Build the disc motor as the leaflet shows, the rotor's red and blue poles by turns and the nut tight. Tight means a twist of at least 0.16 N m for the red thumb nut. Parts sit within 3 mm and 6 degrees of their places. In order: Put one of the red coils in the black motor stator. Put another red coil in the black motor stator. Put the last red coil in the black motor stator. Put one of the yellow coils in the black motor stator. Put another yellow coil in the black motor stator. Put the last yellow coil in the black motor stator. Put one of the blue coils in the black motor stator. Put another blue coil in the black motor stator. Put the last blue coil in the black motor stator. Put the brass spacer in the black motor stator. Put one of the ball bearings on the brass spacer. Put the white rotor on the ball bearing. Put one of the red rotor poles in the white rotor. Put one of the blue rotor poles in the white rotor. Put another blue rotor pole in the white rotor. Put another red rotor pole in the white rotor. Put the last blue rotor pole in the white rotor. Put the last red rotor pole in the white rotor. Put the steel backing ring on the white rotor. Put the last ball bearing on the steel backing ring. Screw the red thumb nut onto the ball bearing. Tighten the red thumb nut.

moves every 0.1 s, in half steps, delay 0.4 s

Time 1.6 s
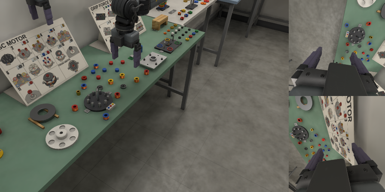C541 R384616515500600498416501554094e443570583 L487624447499600500415499553094e545569515

hold
B501501504
B504505514
B508510528
B512514541
B515518552
B517521561
B518523567
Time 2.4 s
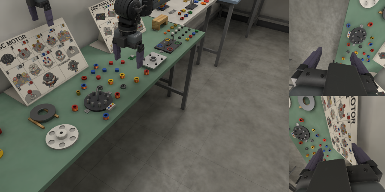C541 R388616506500600498414501550094e444570577 L494625443499600500413499550094e549569514

B519525571
B520525572
B520525571
B518523567
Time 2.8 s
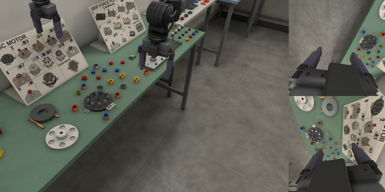C541 R410616471501600498406501534094e452570551 L525624428499600500406499533094e567569508

B516521559
B514517550
B511513539
B507509526
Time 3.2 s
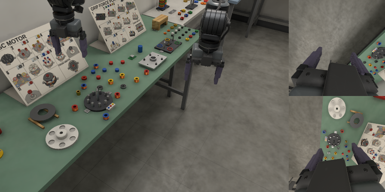C541 R444616435501600499401501512094e467570523 L566624418499600499401499512094e589569506

B503504512
hold
hold
hold
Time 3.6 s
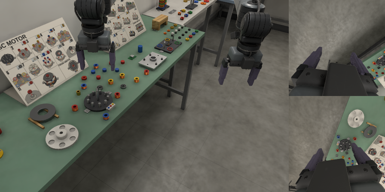C541 R467616419501600499400501500094e479570508 L590624417499600499400499499094e601569507

hold
R500502500 L500502500
R498512500e500512500 L498512500e500512500
R500526500e500528500 L500526500e500528500
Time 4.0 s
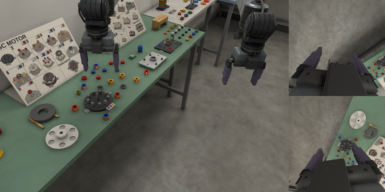C541 R467616419501600499400501499094e479570508 L590624417499600500400499499094e602569507

R500540502e500540500 L500540502e500540500
R500550500e500542500 L500550500e500542500
R500552500e500542500 L500552500e500540500
R500544500e500540500 L500544500e500540500
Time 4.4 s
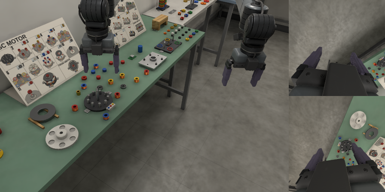C541 R467620418501600499400501499094e479573508 L590628417499600500400499499094e602572507

R500538500e500540500 L500538500e500540500
R500538500e500540500 L500538500e500540500
R500538500e500540500 L500538500e500540500
R500530500e500540498 L500530500e500540500
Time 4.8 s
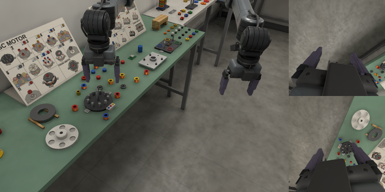C541 R467630419501600499400501499094e479582508 L590638417499600500400499499094e602581507

R500516500e500528498 L500516500e500530500
hold
R500500498
hold
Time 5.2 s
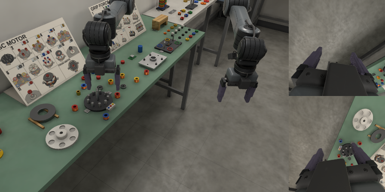C541 R467638419501600499400501499094e479591508 L590646417499600500400499499094e602590507

hold
R491510509500496500497
R479520515500492500489
R466530526500490500500
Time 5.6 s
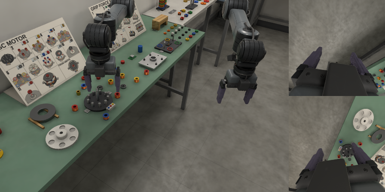C541 R467639418501600499400501499094e479593508 L590647417499600500400499499094e602591507

R454536533500486500486
R444542540500482500500
R438544542500480500491
R435548544500480500500
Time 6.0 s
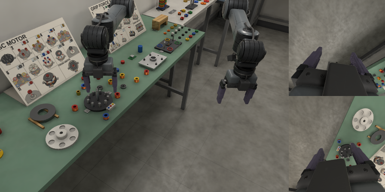C541 R463643422501600499400501494083e478594511 L590647417499600500400499499094e602591507

R435550546500482500492
R437550544500482500500
R442546540500482502495
R450536535500484502500
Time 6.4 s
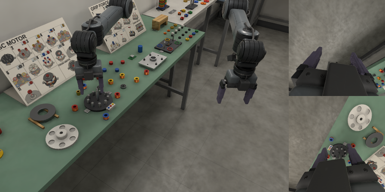C541 R449653431502600499402502480065e475597518 L590647417499600500400499499094e602591507

R460530531500488500500
R471522522500492500500
R481516515500494500500
R491508509
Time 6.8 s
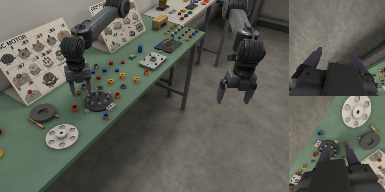C541 R437663440501600500406501467052e471598523 L590647417499600500400499499094e602591507

R496502502500498500503
R500500500
hold
hold
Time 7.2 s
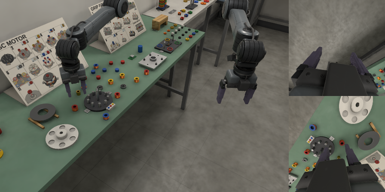C541 R432666444502600500407502462052e470598524 L590647417499600500400499499094e602591507

R500500500500502500495
hold
hold
R496512504500498500500
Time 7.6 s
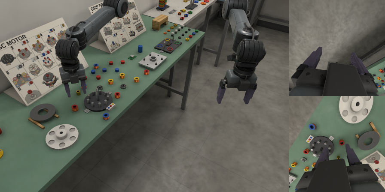C541 R432666444502600500408502462055e470598524 L590647417499600500400499499094e602591507

R489528511500496500496
R479544517500494500500
R475554522498492500500
R475554520498492500500
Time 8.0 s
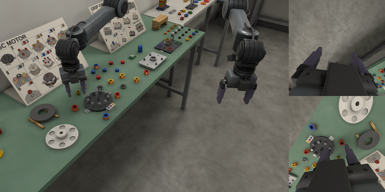C541 R432667444502600500408502462050e469598524 L590647417499600500400499499094e602591507

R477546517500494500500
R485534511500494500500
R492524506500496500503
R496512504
